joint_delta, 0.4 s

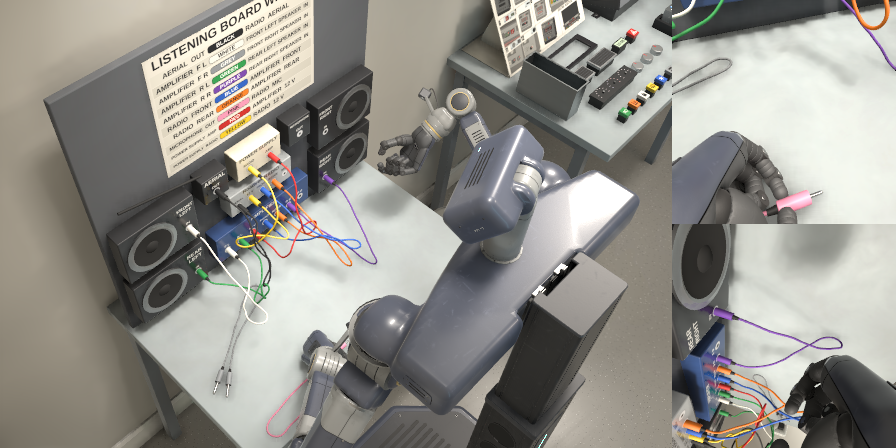R joints 59 41 -39 85 85 -104 120, 498 -241 256, 36 93 3, -8 7 -99, 13, tips 17 27 106, 17 67 108, 6 44 74, -10 40 66, -21 39 60. L joints 92 49 -146 112 11 -33 76, 303 84 -1, -15 -50 -85, -99 3 15, 1, tips 18 -34 106, 19 -56 108, 7 -44 71, -10 -40 63, -21 -39 57. Torso joints 571. Base. Camera -272 718 1571, 42 -45 -79, -71 -70 2

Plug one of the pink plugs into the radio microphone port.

R501499500501500500500500t500500501i500500500m500500500r500500500l500500500 L488423517511424398582499t500490495i502510494m500500495r500500495l500499496 B500500500
